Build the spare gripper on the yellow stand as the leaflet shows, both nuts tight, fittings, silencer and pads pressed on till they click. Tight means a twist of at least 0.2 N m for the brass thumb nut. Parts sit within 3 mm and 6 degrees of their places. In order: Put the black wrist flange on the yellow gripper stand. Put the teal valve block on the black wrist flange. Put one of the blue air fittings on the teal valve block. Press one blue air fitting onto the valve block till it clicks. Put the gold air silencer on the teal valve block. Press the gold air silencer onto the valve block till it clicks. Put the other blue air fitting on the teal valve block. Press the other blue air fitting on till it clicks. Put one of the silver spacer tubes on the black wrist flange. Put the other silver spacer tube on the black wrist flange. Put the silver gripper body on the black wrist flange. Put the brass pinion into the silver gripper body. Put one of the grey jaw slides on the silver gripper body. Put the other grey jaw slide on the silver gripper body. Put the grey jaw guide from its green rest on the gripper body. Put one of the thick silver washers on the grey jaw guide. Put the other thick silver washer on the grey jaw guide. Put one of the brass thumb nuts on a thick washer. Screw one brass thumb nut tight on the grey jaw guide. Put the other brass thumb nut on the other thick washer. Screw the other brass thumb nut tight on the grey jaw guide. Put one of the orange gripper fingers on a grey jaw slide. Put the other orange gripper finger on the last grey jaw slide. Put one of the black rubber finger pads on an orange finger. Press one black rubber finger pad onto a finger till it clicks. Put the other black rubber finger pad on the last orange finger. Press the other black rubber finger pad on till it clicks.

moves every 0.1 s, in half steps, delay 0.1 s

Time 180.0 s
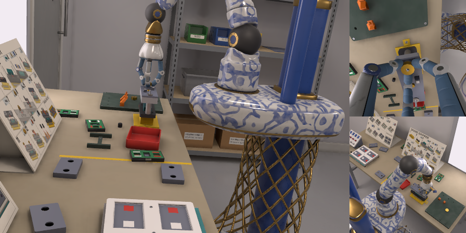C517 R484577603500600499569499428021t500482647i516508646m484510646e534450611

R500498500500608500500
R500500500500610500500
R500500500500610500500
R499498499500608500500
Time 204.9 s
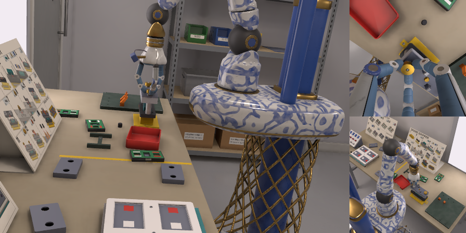C517 R487576573501600500488501599020t500482646i515509646m485510646e534446576

R501500499500610500500
R501498499500606500500
R501500499500592500500
R499500499503570500500
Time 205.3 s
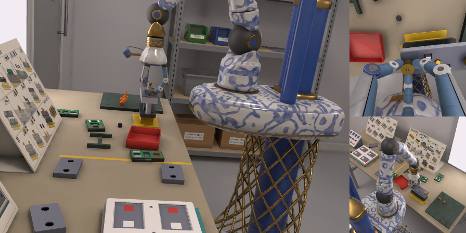C517 R488576573501600499562500579020t500482646i515509646m485510646e534447573

R499498499501540499500
hold
R500500500
hold
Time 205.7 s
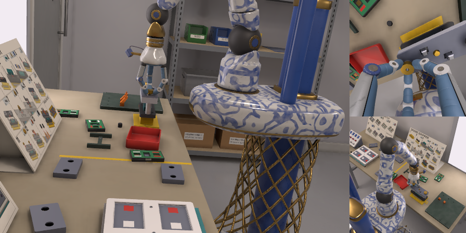C517 R487576573501600500575499566020t500482646i515509646m485510646e534447572

Rt500506498i495496498m505494497
Rt500502499i498499499m502498499
R500500500501494501500t500499500i501500500m499500500
R500500500500470500500t500499500i501501500m499501500
R501500499500444500500t500498500i502501500m498501500
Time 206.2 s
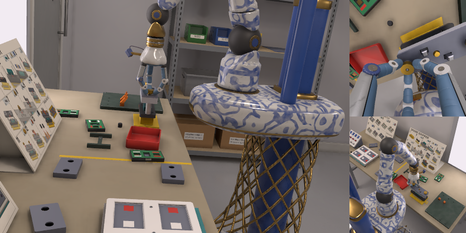C517 R488576573501600500567499574023t500480647i516511646m484510646e534447573

R500500500500418500500t500498500m498501500
R500498500500398500500t500498500i502500500m498501500
R500498500500390500500
R500500500500388500500t500499500i502501500m498501500
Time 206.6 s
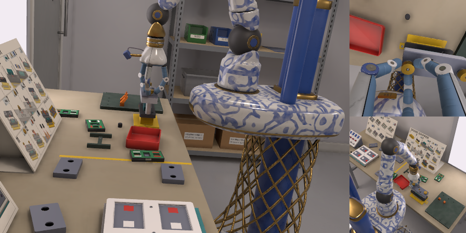C517 R488576573500600501490500600028t500478647i518511646m482511646e534446575

R500500500499390499500t500499500
R500500500499390499500
R499500501500388500500t500499500i501500500m499500500
R501500501500390500500
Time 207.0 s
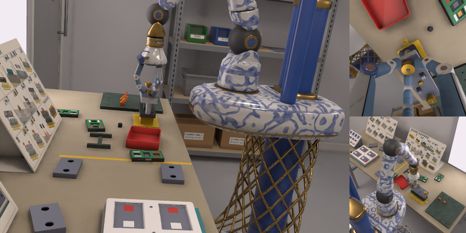C517 R488576573500600500419500558030t500477647i520512646m480512646e533446579

R500498500499390499500
R500498500499390499500
R500500500500388500500
R500500500500388500500
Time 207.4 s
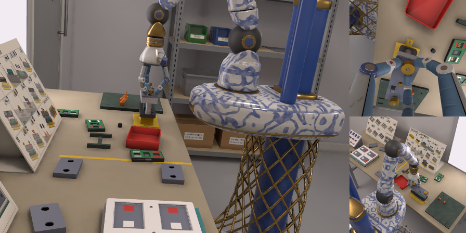C517 R488576573501600500403501477030t500477647i520511646m480512646e533446582

R500500500500390500500e495500521
R500500500500390500500
R500500500500390500500
R500500500500390500500
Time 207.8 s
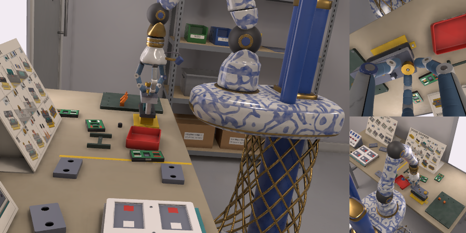C517 R488576573501600500444500417030t500477647i520511646m480512646e532446586

R500500500499388499500
R500500500500388500500
R500500500500390500500
R501500501500390500500
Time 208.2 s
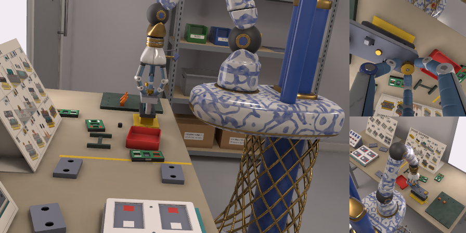C517 R488576573501600500526499403030t500477647i520511646m480512646e531447590

R499500501500390500500
R500498500500390500500
R500498500500390500500
R501500501500392500500t500503500i498499500m502499500
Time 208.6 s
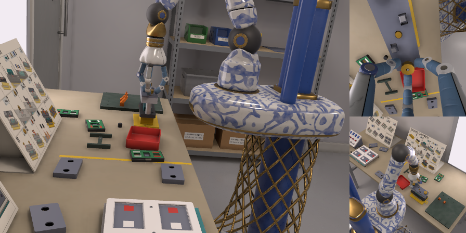C517 R488576573501600500590499456031t500477647i520511646m480512646e530448594

R500500500500410500500t500505500i496498500m504498500
R500500500500430500500t500505500
R500500500500462500500t500505500i496498500m504498500
Rt500501500i496498500m504497500
